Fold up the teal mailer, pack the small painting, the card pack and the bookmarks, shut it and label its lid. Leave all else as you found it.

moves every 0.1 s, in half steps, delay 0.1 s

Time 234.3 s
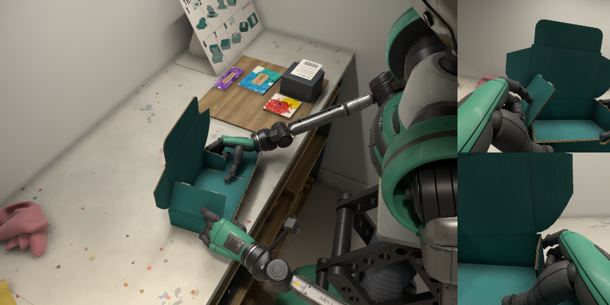C544 R495722459444559441417462541060t532498624i515602624m507544574r490540566l479539559e618674494 L501706404478552582586550492049t515498625i515411623m507457572r490459565l476441600e595676311

L482508526510526487500
Rt462498496 L482508528504526483500
L488506526495522485500
L494504521485514489500i500501500
L498502520479508491500
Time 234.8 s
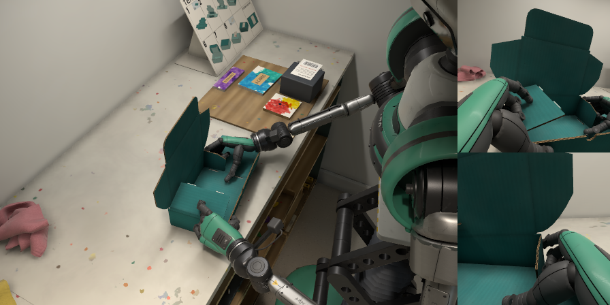C544 R495722459444559441417462541061t532498624i515603624m507544574r490540566l479539559e618674494 L499707410498551586588541478050t515499624i515411623m507457572r490459565l476442599e577673305

L500504518478506493500
Rt462499496 L499506514475502492500
L499506511474500494500e401422492
L497506505470498496500l503498500e427440504
L497506508466500495500i499500500l503498500
